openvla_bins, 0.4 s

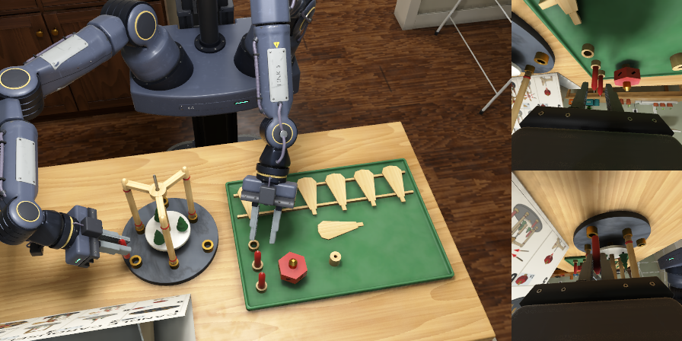R -275 156 1113, 69 29 67, -23 -79 57, 12. L 15 138 1134, -14 98 16, 98 16 -11, 32. Base. Camera 1082, 1 -60 -80

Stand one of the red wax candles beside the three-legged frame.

136 130 129 127 127 127 0 126 130 128 128 128 128 73 128 128 128
